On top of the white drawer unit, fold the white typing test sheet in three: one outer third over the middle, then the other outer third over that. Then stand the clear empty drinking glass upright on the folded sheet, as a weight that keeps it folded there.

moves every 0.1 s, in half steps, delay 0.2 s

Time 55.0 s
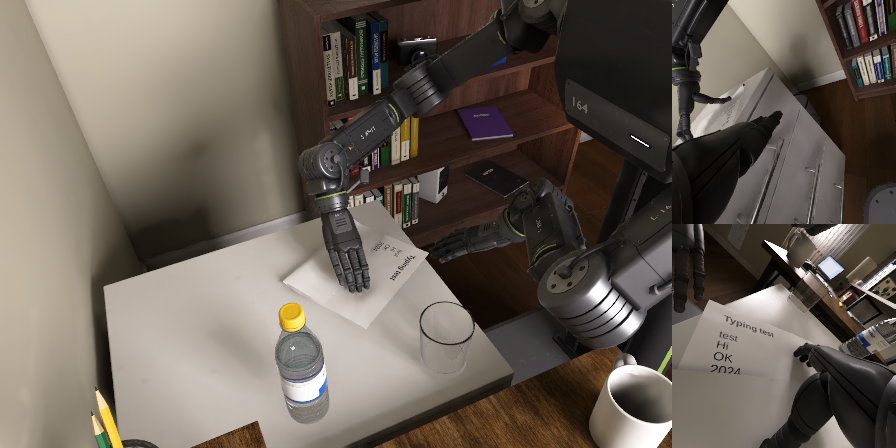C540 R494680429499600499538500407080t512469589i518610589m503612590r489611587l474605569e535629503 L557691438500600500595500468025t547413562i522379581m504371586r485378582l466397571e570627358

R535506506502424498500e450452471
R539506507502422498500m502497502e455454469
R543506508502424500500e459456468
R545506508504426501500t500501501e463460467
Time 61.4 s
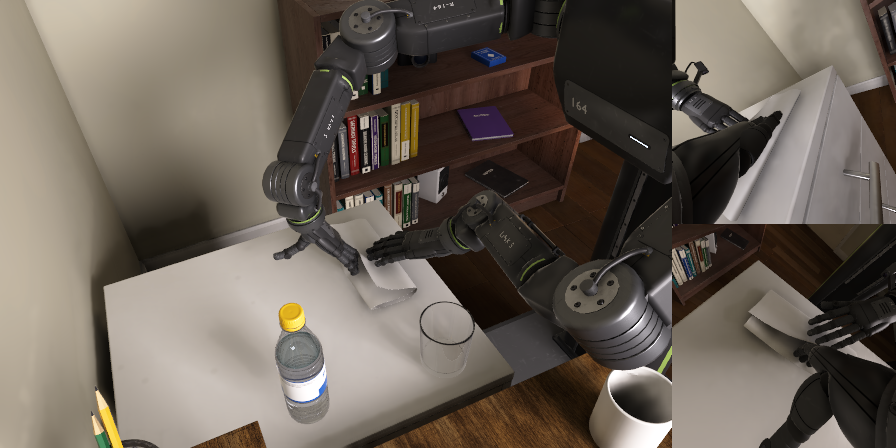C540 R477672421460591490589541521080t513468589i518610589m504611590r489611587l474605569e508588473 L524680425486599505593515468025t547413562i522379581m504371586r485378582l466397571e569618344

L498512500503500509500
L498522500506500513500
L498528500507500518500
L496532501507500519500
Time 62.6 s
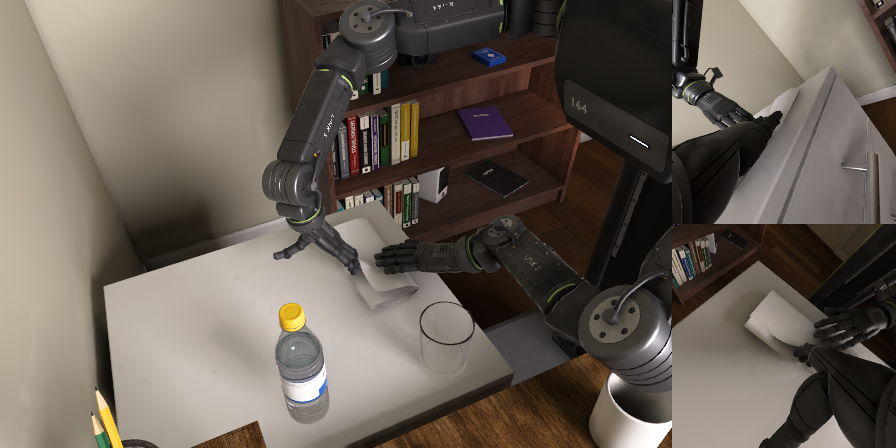C540 R477672421460591490589541521080t513468589i518610589m503611591r489611587l474605569e508588473 L528684422471595510590531469025t547413562i522379581m504371586r485378582l466397571e576625341

Rm499502499 L550518462e539504466
L526522478e523506486
L514520490e511506496
Rm500501500 L505506495e502502498
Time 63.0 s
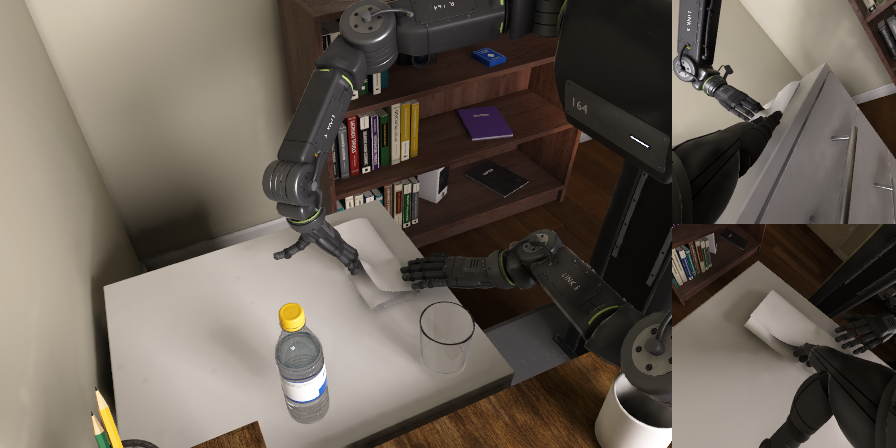C540 R477672422460591490589541521080t513468589i518610589m503611591r489611587l474605569e508588473 L539686414471595510590531469025t547413562i522379581m504371586r485378582l466397571e585625332

Rm501501500 L504492501e496498501
Rm502501501 L494482521e483500517
Rm502501501 L481480547e467506539
L468486574e456514563
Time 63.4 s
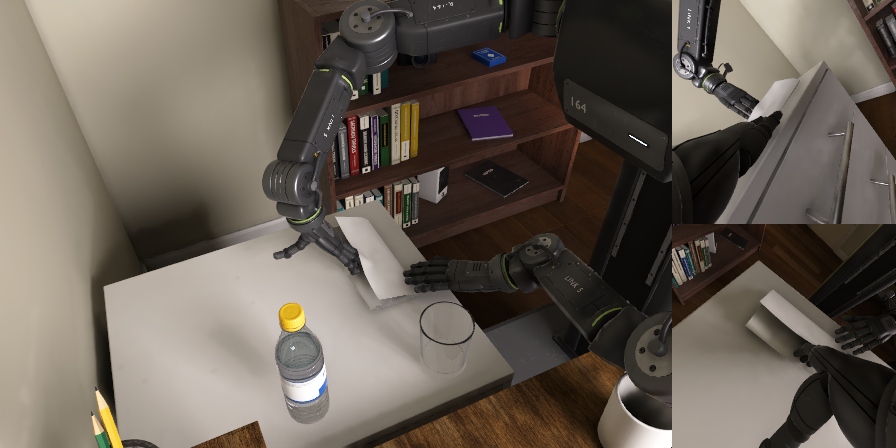C540 R477672422460591490589541521080t513468589i518610589m503611590r489611587l474605569e508588473 L539686413471595510590531469025t547413562i522379581m504371586r485378582l466397571e586625331

L462494587e453518577
L468506575e465518571
L480514553e480516553
Rm500500501 L491518529e492512531
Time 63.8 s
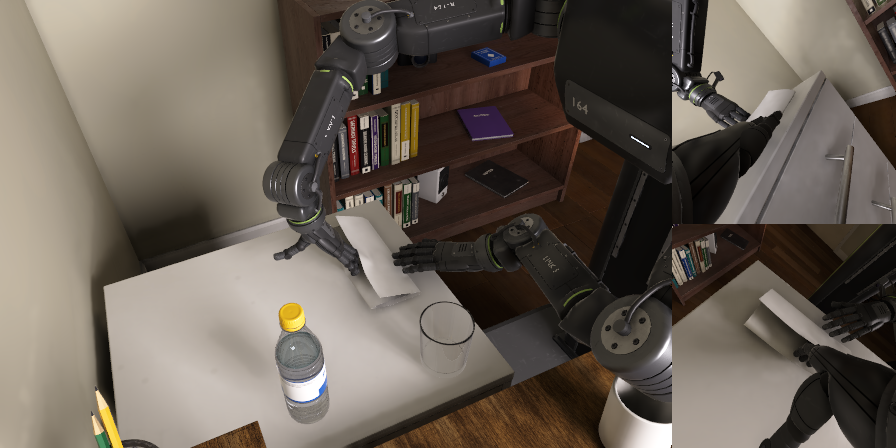C540 R477672421460591490589541521080t513468589i518610589m504611590r489611587l474605569e508588473 L534685425471595510590530469025t547413562i522379581m504371586r485378582l466397571e580627340

L496514511
L500502502
Rm500500501 L499488504
L489482525
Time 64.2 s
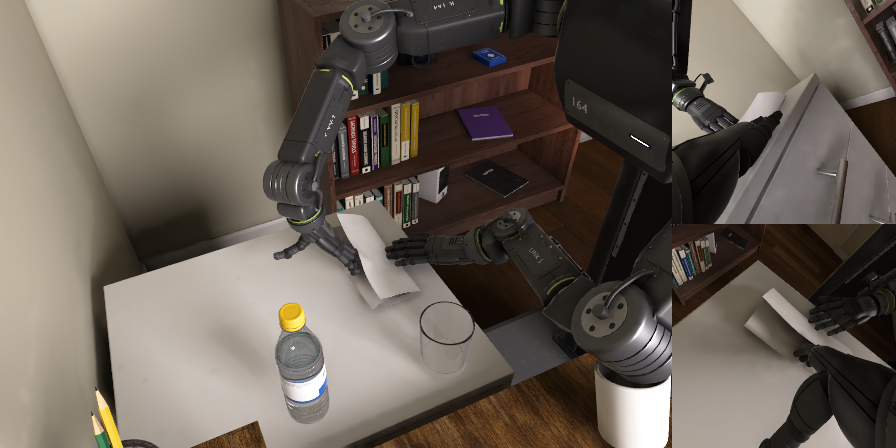C540 R477672421460591490589541521080t513468589i518610589m503611590r489611587l474605569e508588473 L532687430471595510590530469025t547413562i522379581m504371586r485378582l466397571e577630347

L479480551e476500544
Rm500500502 L468486575e469504572
L464494587e468504586
L470506576
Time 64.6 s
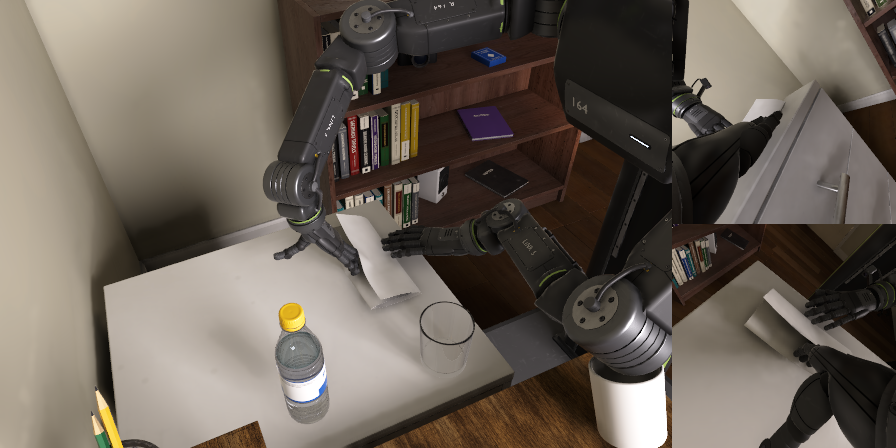C540 R477672421460591490589541521080t513468589i518610589m504611590r489611587l474605569e508588473 L530685435471595510590531469025t547413562i522379581m504371586r485378582l466397571e575630350

L480516553e500518557
L491518529e514524533
Rm500499501 L496516511e519524516
R502502500 L500510502e515516507
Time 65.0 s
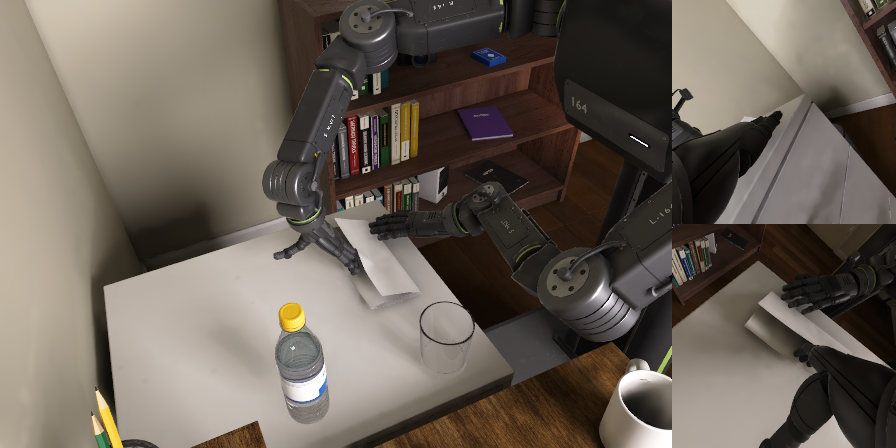C540 R477672421460591490589541521080t513468589i518610589m503611591r489611587l474605569e508588473 L525686447471595510590530469025t547413562i522379581m504371586r485378582l466397571e572631363

R500496500 Le508508501
R496490497
R491482494m501499501
R481474491
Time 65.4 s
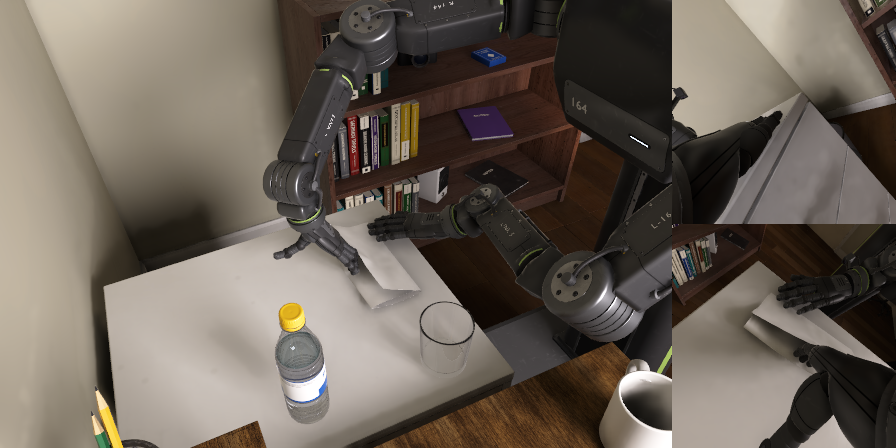C540 R477672421460591490589541521080t513468589i518610589m503611591r489611587l474605569e508588473 L524688448471595510590531469025t547413562i522379581m504370585r485378582l466397571e574634364

R476470487m500500499 Lm500501501
R480476488
L502500500
Lm500502502
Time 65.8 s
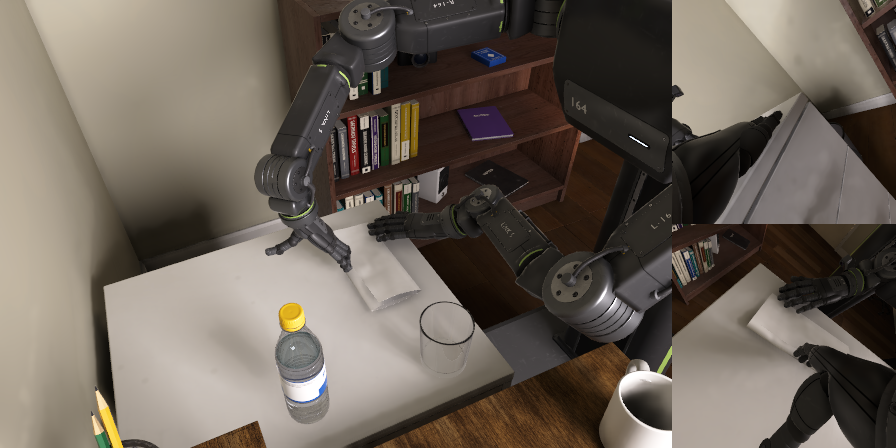C540 R473668420459591490588542521080t513468589i518610589m504610591r489611587l474605569e508587472 L524688448471595510590531469025t547413562i522379581m504370585r485378582l466397571e574634364

hold
hold
hold
hold
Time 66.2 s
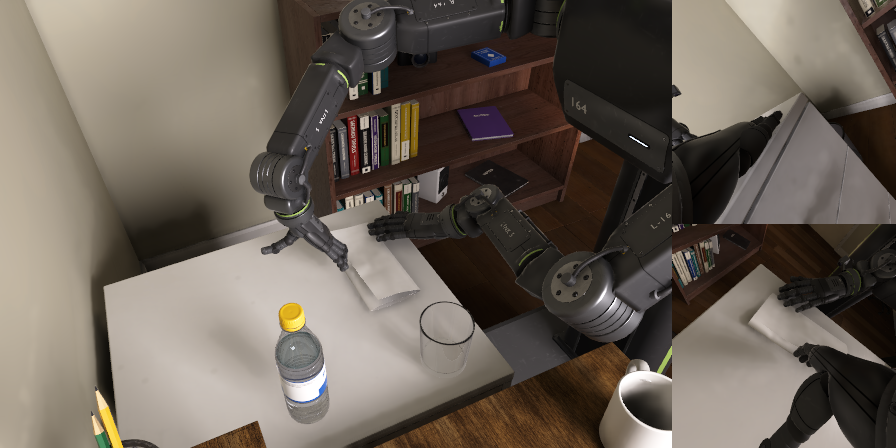C540 R472667419459591490588542521080t513468589i518610589m503610591r489611587l474605569e508586471 L524688448471595510590531469025t547413562i522379581m504371585r485378582l466397571e574634364

R502500500 L504500499m500502503
R500500500
hold
hold
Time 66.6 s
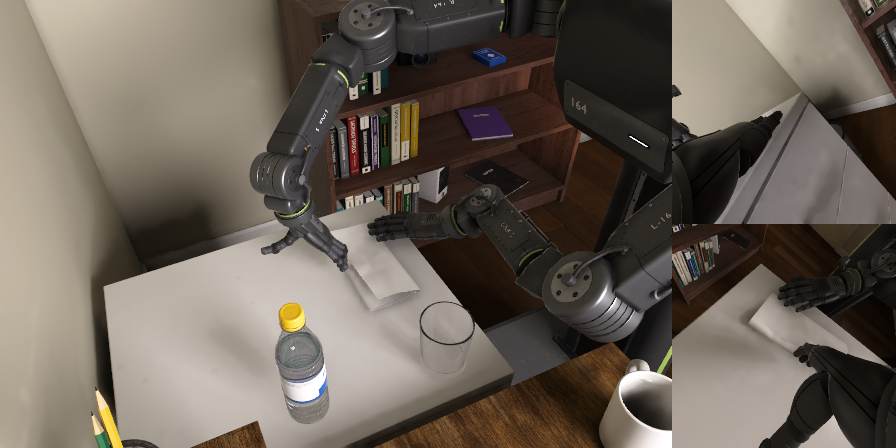C540 R472667419459591490588542521080t513468589i518610589m503610591r489611587l474605569e508586471 L524688448471595510590531469025t547413562i522379581m504370585r485378582l466397571e574634364

Lm500503503
hold
hold
hold
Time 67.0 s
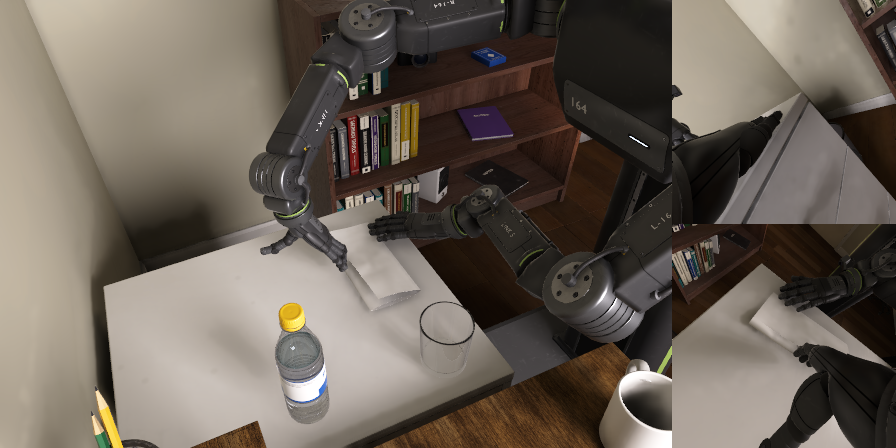C540 R472667419459591490588542521080t513468589i518610589m503610591r489611587l474605569e508587471 L525688448471595510590531469025t547413562i522379581m504371585r485378582l466397571e575634364

R494478491500502500500t500505505i500494505m500495505r500495505l502495506e498482479 L502492498
R489458480501508496500t500511509i500489509m500489509r500489509l502491510e500470467 L504482499m500503504
R511448459500530488500t500509508i500499501m500499500r500495505l501496504e502464458 L523466494497500493500m500503503
R543450445502552480500t500511506i500495502m500498500r500496503l501497502e502472456 L547452488496500487500m500500499
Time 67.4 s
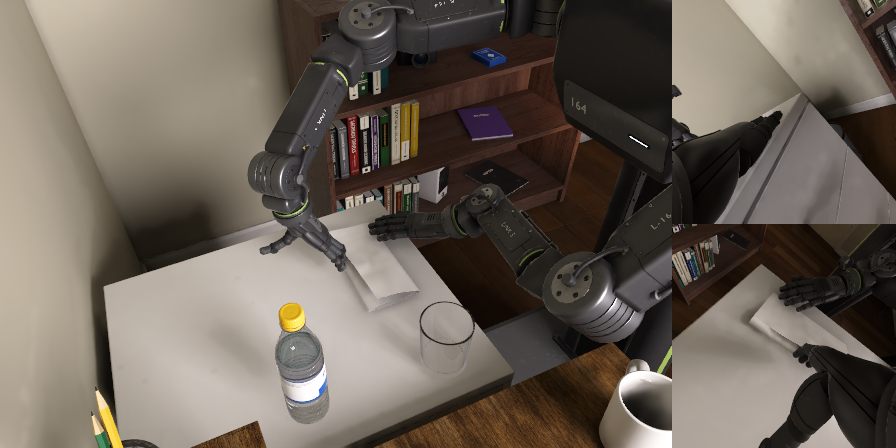C540 R471666419459591491588542520080t513471591i518607592m503608593r489608590l475603573e508586470 L525687448471595510590531469024t547413562i522379581m504372586r485378582l466397571e575634364

R567454435502566476500t500497498i500495503m500496503r500496502l500497502 L572442485493500481500m500498498
R577458433503572474500t500497497i500496503m500496503l500498502 L585442481492500478500m500497497
R572462438501568474500t500498499i500498502m500496503r500497502 L584452473491500480500e499490469
R567466443500562476500i500498501m500497502 L577464465493500484500e494482464
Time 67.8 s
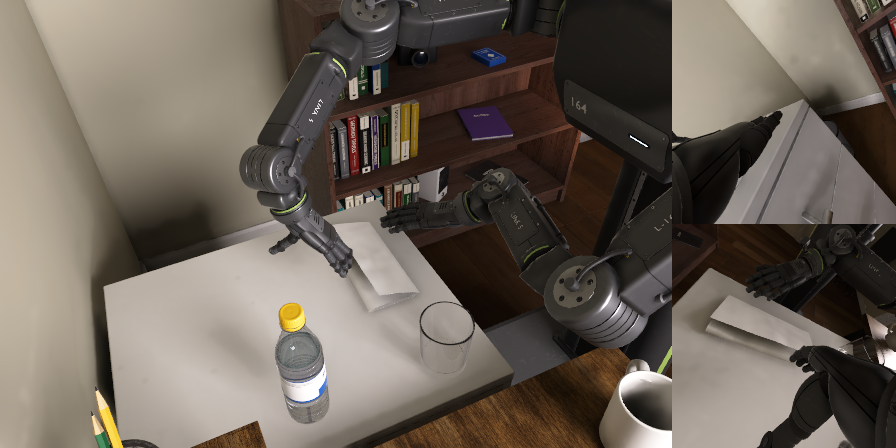C540 R478658410468595502595532494080t513478597i518600597m503602597r489601595l477595580e508580464 L533680446478597508592523469024t547413562i522379581m504372586r485378582l466397571e574633361

R563468446500558476500 L573472458496500487500e430408471
R567468443501564474500t500502501i500499501 L574480442498500489500e384334489
R577466437501568472500t500508503i500496502m500497501 L577488425496500489500e374296512
R592470431501568472500t500499499i500502499m500500501 L577494410494498489500e401302533
